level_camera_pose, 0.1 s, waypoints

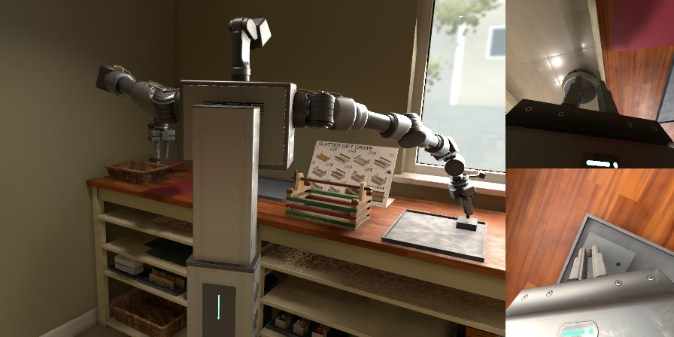R 887 454 1537, 40 92 4, 9 0 -100, 11. L -410 303 1794, 0 100 0, 83 0 55, 29. Base. Camera 515, 1 19 98, 100 -3 0
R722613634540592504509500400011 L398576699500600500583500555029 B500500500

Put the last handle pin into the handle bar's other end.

R722613634540592504509500400000
